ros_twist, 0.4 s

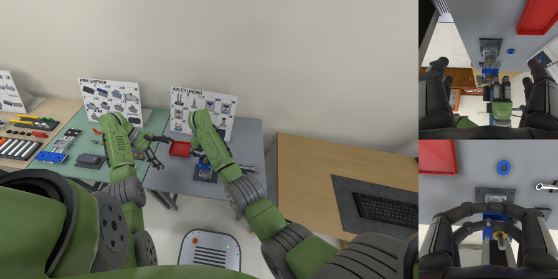R 500 107 153, 0 0 -100, 7 -100 0, 0, tips 18 -7 130, 18 5 130, -18 11 131, -18 -12 131. L 449 281 201, 0 -65 -76, 100 0 0, 126, tips 18 74 147, 18 -74 147, -18 -74 147, -18 74 147. Base. Camera 106 13 839, 58 8 -81, 14 -99 0

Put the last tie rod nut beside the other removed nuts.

right_twist: {linear: {x: -0.005, y: 0.015, z: 0.000}, angular: {x: 0.00, y: -0.01, z: 0.85}}
right_gripper: {position: 0.000}
right_thumb: {thumb_x: 0.000, thumb_y: 0.006, thumb_z: -0.002}
right_index: {index_x: 0.000, index_y: -0.007, index_z: -0.006}
right_middle: {middle_x: 0.000, middle_y: -0.009, middle_z: -0.006}
right_ring: {ring_x: 0.000, ring_y: 0.010, ring_z: -0.006}
left_twist: {linear: {x: 0.000, y: 0.000, z: 0.000}, angular: {x: 0.00, y: 0.00, z: 0.00}}
left_gripper: {position: 0.126}
left_thumb: {thumb_x: 0.000, thumb_y: 0.000, thumb_z: 0.000}
left_index: {index_x: 0.000, index_y: 0.000, index_z: 0.000}
left_middle: {middle_x: 0.000, middle_y: 0.000, middle_z: 0.000}
left_ring: {ring_x: 0.000, ring_y: 0.000, ring_z: 0.000}
cmd_vel: {linear: {x: 0.000, y: 0.000}, angular: {z: 0.000}}
